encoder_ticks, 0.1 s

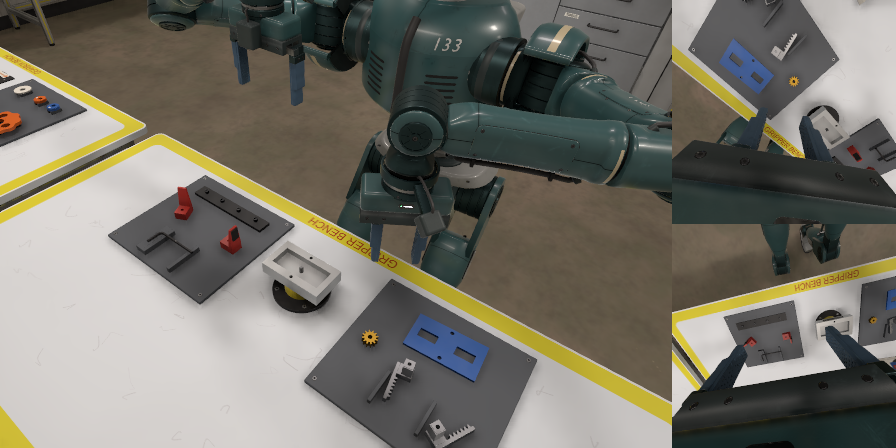R joints 100 43 -61 122 -62 115 -93, 313 -162 1109, 0 0 -100, 0 100 0, 110. L joints 106 44 -94 110 -77 92 -82, 420 165 1002, 0 0 -100, 54 -84 0, 46. Torso joints 355. Base. Camera 825 345 1459, -60 -42 -68, -59 80 3
3187,2540,1355,3439,1338,3358,993,110,3252,2547,973,3296,1172,3099,1120,46,355,0,0,2048

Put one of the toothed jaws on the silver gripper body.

3187,2540,1355,3439,1338,3358,993,110,3253,2559,947,3291,1163,3079,1184,46,355,0,0,2048
